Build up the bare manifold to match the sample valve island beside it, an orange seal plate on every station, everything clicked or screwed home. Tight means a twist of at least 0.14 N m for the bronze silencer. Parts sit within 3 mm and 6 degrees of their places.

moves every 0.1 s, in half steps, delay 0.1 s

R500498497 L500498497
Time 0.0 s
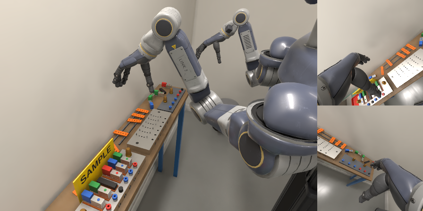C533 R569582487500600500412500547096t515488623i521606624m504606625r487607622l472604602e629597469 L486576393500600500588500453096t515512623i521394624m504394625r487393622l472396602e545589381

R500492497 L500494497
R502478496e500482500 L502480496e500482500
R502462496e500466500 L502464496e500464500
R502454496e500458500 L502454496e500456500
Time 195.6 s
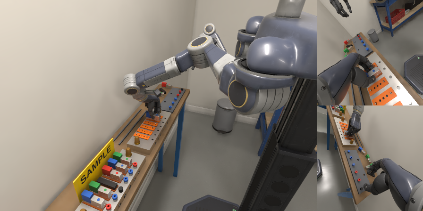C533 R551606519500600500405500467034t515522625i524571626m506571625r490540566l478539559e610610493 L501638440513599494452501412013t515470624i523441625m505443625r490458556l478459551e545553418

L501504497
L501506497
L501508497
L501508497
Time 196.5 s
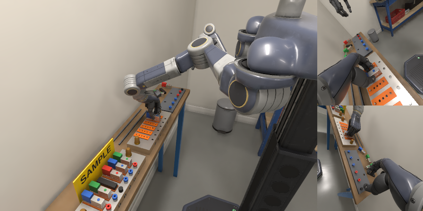C533 R551606519500600500405500467034t515522625i524571626m506571625r490540566l478539559e610610493 L501639440513599494452501412013t515470624i523441625m505443625r490458556l478459551e545554418

hold
L501498497t501487496i499506498m500507497
Lt501500500i500501500m500501500e495494499
Lt500501500i500499500m500499500
Lt500502500i500497500m500497500
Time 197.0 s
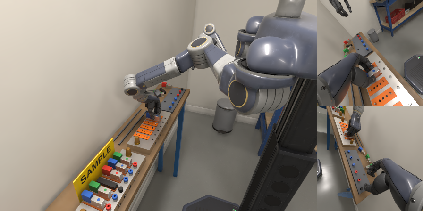C533 R551606519500600500405500467034t515522625i524571626m506571625r490540566l478539559e610610493 L501639440513599494452501412015t515471625i524440625m505443626r490458556l478459551e544553418

Lt500503500i500496500m500496500
Lt500505500i500494500m500490500r500501502l500501501
Lt500503500r501503503l501503503
Lt500501500m501495499r500501506l501502505
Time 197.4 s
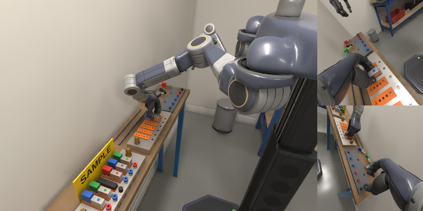C533 R551606519500600500405500467034t515522625i524571626m506571625r490540566l478539559e610610493 L501639440513599494452501412025t515475625i524434625m505435626r490459557l478459552e544553418

R499500498 L501496497t500499500r500500504l501501503
R487510501500498500500e503496505 L502476496r500501503l500500502
R471520505500496500500e509490511 L501454490500498500500r500500502l500500502
R455534514500494500500e514482517 L496450456501492502500t500499500r500500502
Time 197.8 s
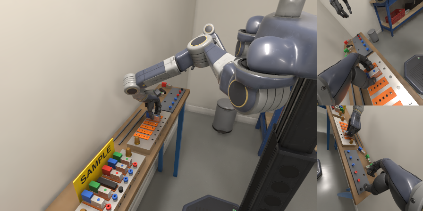C533 R549608520500600500406500466034t515522625i524571626m506571625r490540566l478539559e611609494 L501635440513599494452501412027t515475625i524433625m506433625r490460562l478461556e546550418

R441544518500494500500e510476522 L488458419502486503500r500500502
R433550520501494502500e490482519 L485468401502482503500r500500502l501500502
R428554523501492502500e469490515 L482474395501480502500r500500502
R425556522501492502500e455490514 L479478395501480502500
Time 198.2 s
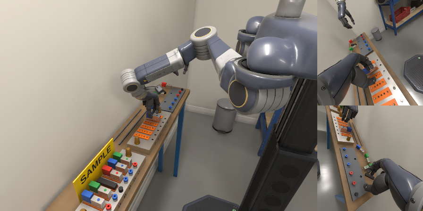C533 R533619525500600499408500461034t515522625i524571626m506571625r490540566l478539559e609605498 L498626420511599497465501406027t515474624i524433625m506433625r490460565l479461559e544544417

R423556523503494501500e451488514 L478480397499482503500l500500501
R428554523503494501500e443492509 L480480396499482503500
R435552519501494502500 L480476396499482503500
R450552513501494502500 L483474397499480503500e444494474
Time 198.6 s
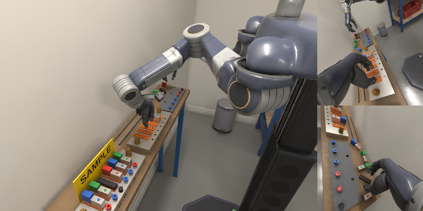C533 R519631530501600500410500457034t515522625i524571626m506571625r490540566l478539559e597603501 L493622400509600499477501403027t515474624i524433625m506433625r490460566l479461559e534543413

R468550509 L483474397499480503500e435478463
R486538503 L481474394500482504500e430470455
R498524497 L480476389500482504500e425476446
R501512495 L481476391499480503500e428472438
